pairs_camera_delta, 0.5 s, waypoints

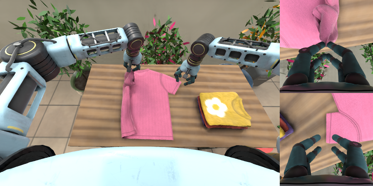R 241 -75 614, 0 49 87, -85 -46 26, 27, tips 18 -22 131, 19 22 131, -19 22 131, -19 -22 131. L -40 -148 611, -7 25 97, -98 -20 -2, 0, tips 18 7 132, 19 -8 132, -19 -5 131, -19 5 131. Base. Head 0 60. Camera 568, 0 -49 -87

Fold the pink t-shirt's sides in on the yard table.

R: position x=+0 y=+0 z=+0 grip=-1 thumb thumb_x=+0 thumb_y=+0 thumb_z=+0 index index_x=+0 index_y=+0 index_z=+0 middle middle_x=+0 middle_y=+0 middle_z=+0 ring ring_x=+0 ring_y=-1 ring_z=+0 | L: position x=+45 y=+17 z=+32 rotation rx=+1.5 ry=-3.1 rz=+7.6 thumb thumb_x=+0 thumb_y=-24 thumb_z=-15 index index_x=+0 index_y=+35 index_z=-24 middle middle_x=+0 middle_y=+31 middle_z=-23 ring ring_x=+0 ring_y=-31 ring_z=-23 | base forward=+0 left=+0 turn_left=+0.0 | head pan=-0.1 tilt=-0.1
